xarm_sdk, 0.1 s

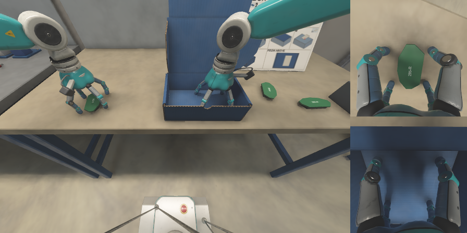R 473 -136 812, 0 0 -100, -71 71 0, 126, tips 0 -73 123, 73 0 123, 0 73 123, -73 0 123. L 474 301 814, 0 0 -100, -89 46 0, 101, tips 0 57 123, 57 0 123, 0 -57 123, -58 0 123. Base. Head 0 50. Camera 152 1 1108, 64 0 -77, 0 -100 0
right.set_servo_cartesian([473.3, -136.2, 812.4, -180.0, 0.2, -135.0])
right.set_gripper_position(850)
right.move_thumb(0.0, -72.7, 123.2)
right.move_index(72.7, 0.0, 122.9)
right.move_middle(0.0, 72.6, 123.0)
right.move_ring(-72.7, 0.0, 123.0)
left.set_servo_cartesian([473.7, 300.6, 814.5, -179.9, -0.2, -117.5])
left.set_gripper_position(681)
left.move_thumb(0.0, 57.4, 123.2)
left.move_index(56.7, 0.0, 123.1)
left.move_middle(0.0, -57.1, 123.0)
left.move_ring(-57.5, 0.0, 123.0)
base.move(0.0, 0.0, 0.0)
head.move(0.0, 50.1)

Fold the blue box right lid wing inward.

right.set_servo_cartesian([471.9, -138.3, 802.7, -180.2, 0.2, -135.0])
right.set_gripper_position(788)
right.move_thumb(0.0, -69.9, 124.0)
right.move_index(64.5, 0.0, 125.6)
right.move_middle(0.0, 67.0, 125.7)
right.move_ring(-68.9, 0.0, 124.3)
left.set_servo_cartesian([474.6, 300.3, 814.2, -180.0, -0.2, -117.5])
left.set_gripper_position(586)
left.move_thumb(0.0, 47.8, 123.2)
left.move_index(51.3, 0.0, 123.2)
left.move_middle(0.0, -51.7, 123.1)
left.move_ring(-52.3, 0.0, 123.0)
